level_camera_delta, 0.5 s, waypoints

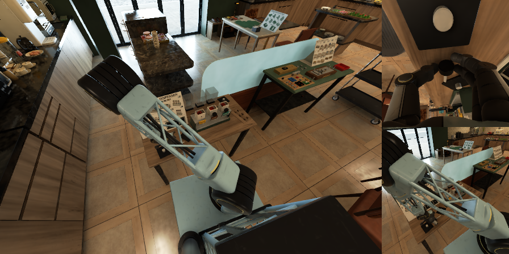R -126 907 492, 29 92 26, -38 -14 91, 33, tips 0 -27 175, 30 20 176, 0 30 179, -30 108 170. Base. Camera 937, 0 80 60, 100 0 0

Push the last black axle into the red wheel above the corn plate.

R500475500499500500485t500506498i500501500m500488497r500490505
